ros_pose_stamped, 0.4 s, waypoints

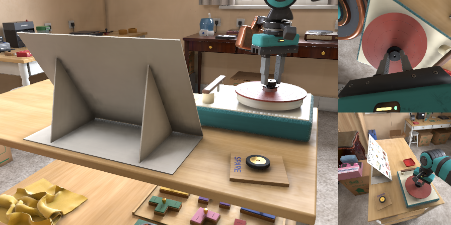R 600 11 124, 0 0 -100, 83 56 0, 29. Camera 604 861 341, 30 -88 -36, -95 -32 -2
pose: {position: {x: 0.6005, y: 0.0106, z: 0.1239}, orientation: {x: 0.472, y: 0.882, z: 0.002, w: 0.002}}
gripper: {position: 0.0289}

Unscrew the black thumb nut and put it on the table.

pose: {position: {x: 0.5999, y: 0.0111, z: 0.1235}, orientation: {x: 0.002, y: 1.000, z: -0.002, w: -0.001}}
gripper: {position: 0.0008}
